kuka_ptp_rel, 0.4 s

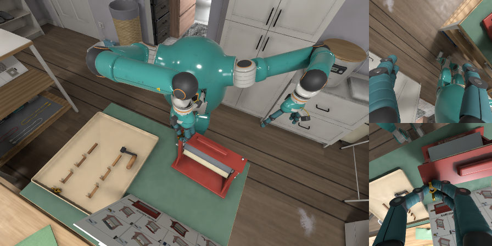R joints 135 40 -79 88 117 -95 21, 437 23 235, 0 0 -100, 52 85 0, 4, tips 0 -10 145, 12 9 145, -12 13 146. L joints 114 137 -73 136 -61 98 -38, 240 420 182, 0 0 -100, 42 -91 0, 126, tips 0 75 145, 12 -74 147, -12 -74 147. Torso joints 425. Base. Camera 777 82 782, -58 -9 -81, -21 98 5

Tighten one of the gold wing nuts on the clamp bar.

R: PTP_REL {A1 2.42, A2 0.26, A3 -3.90, A4 0.10, A5 2.44, A6 2.65, A7 25.33}
R: GRIP(0.0)
L: PTP_REL {A1 -0.14, A2 -0.09, A3 -0.22, A4 0.07, A5 -0.16, A6 -0.19, A7 0.03}
SET_torso({t1 0.9})
